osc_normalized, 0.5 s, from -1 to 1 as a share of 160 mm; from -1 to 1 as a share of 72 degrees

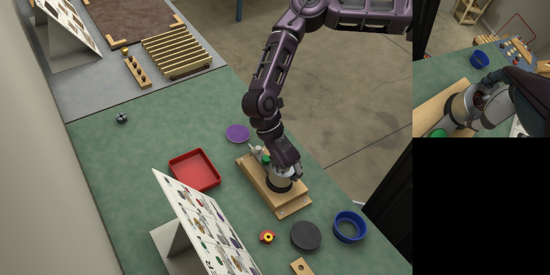R 446 -192 103, 0 0 -100, -26 96 0, 56, tips 13 6 105, 20 76 107, 6 74 105, -9 35 47, -18 35 43. Base. Camera 873 152 861, -31 -54 -78, -87 50 0

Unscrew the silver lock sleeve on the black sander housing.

[0.002, 0.002, 0.006, 0.000, 0.000, 0.043, -0.56, 0.012, -0.116, 0.006, 0.001, 0.029, 0.000, 0.007, 0.087, 0.007, 0.000, 0.000, 0.000, 0.000, 0.000, 0.000, 0.000, 0.000, 0.000]
